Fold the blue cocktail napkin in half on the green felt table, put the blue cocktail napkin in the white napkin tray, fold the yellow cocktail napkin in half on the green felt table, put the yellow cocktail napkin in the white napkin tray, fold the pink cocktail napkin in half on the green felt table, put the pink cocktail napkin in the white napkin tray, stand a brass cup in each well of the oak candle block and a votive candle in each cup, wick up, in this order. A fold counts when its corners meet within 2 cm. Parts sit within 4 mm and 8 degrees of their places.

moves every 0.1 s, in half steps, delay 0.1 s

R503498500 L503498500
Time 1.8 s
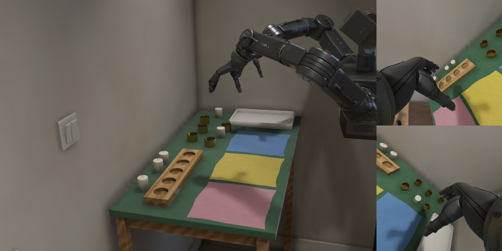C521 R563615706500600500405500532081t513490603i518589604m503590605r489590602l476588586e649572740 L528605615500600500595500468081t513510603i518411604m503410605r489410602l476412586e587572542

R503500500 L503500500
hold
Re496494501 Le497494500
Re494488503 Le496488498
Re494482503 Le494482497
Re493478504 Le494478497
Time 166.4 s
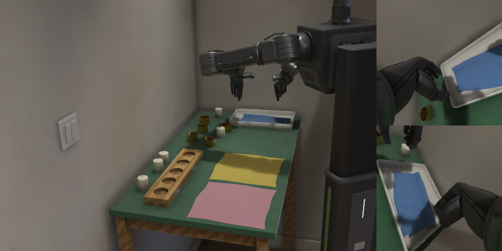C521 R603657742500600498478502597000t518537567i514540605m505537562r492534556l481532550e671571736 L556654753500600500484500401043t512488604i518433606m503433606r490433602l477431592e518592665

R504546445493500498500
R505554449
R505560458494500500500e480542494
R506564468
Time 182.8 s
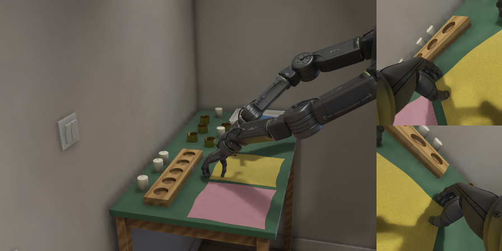C521 R533687657500600500405500533043t512512605i518567605m503567605r490568603l477569592e614600669 L516687611499600501595501468042t512488604i518432605m503433606r490433602l477431592e580612547

hold
hold
Rt501500500
hold
Lt502502500
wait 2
Rt501505500i500495500m500495500r500495500l500495500 Lt501496500i500505500m500506500r500505500l500506500
R507504499 L507504499
R510504499i500495500m500495500r500495500l500495500 L509504498t501495500i500505500m500506500r500505500l500506500
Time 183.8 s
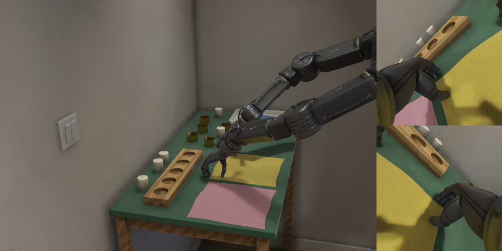C521 R533687657500600500405500533042t512512604i518567605m503567605r490567603l477568592e614600670 L516687611499600501595501468042t512488604i518433606m503434606r490434602l477432592e580612547

R511504498t501505500i500495500m500495500r500494499l500495500 L510502496i500506500m500506500r500505500l500506500
R511504498t500504500i500495500m500495500r500494499l500495500 L510502496t501496500i500506500m500506500r500505500l500505500
R511504498501498501500t500504500i500494500m500495500r500494500l500495500 L510504496t501496500i500506500m500506500r500506500l500505500
R513504496t500504500i500493500m500495500r500495500l500495500 L510504496t501496501i500506500m500506500r500506500l500505500
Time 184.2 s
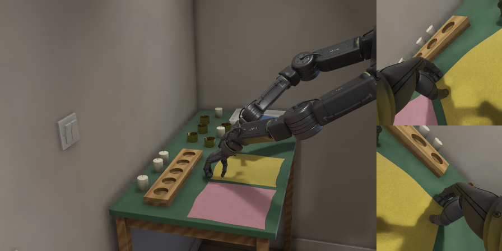C521 R534687657500600500405500533033t512516604i518563606m503560605r490559602l477561592e615600671 L517687611499600501595501468029t512483604i518441606m503442606r490441602l477441592e580612546

R513504496t500504500i500493499m500495500r500495500l500495500 L511502498t500496501i500506500m500506500r500506500l500505500
R513504496500500500500t500504500i500492499m500495500r500495500l500495500 L511504498500502500500t500496500i500506499m500506499r500506500l500505500
R511504498t500504500i500493499m500494499r500495500l500495500 L511504498t500495500i500506500m500506500r500506500l500505500
R513504496t500504500i500495500m500498499r500495500l500495500 L510504496t501495500i500506500m500506500r500506500l500505500
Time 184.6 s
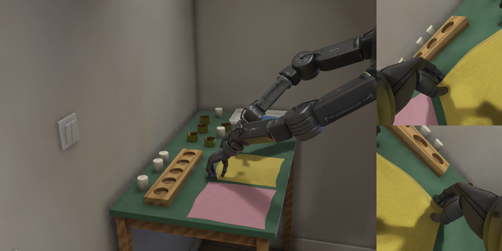C521 R535686657499600501405499532023t512521604i518555605m503557606r490553602l477555592e615600672 L519687610499600501595501468016t512478605i518448605m503450606r490448602l476447592e580613544

R514504495t500505500i500496500r500495500l500495500 L512502495t501495500i500505500m500505500r500506500l500505500
R511504498t500504500i500496500r500495500l500495500 L510504496t501495500i500506500m500506500r500506500l501505500
Rt500504500i500499500r500495500l500495500 Lt501495500i500506500m500506500r500506500l501505500
Rt500504500r500495500l500495500 L504502499t500495500i500507498m500506499r500506499l500505500
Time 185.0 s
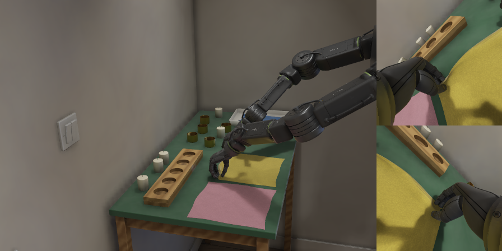C521 R536686656499600501405499532016t513526604i518553606m503555605r490547602l476549592e616599674 L520687610499600501594501467005t512472604i518454606m503456606r490455603l476453592e580613543

Rt500505500r500495500l501495500 L504504499499500499500t500493500i500507498r500505499l500505500
R507504499t500505500r500495500l501494500 Lt500493500l500504500
Rt500506500r500496500 Lt500495499i499501500m500503499
Rt500506499 Lt502483494i498509497m501508497
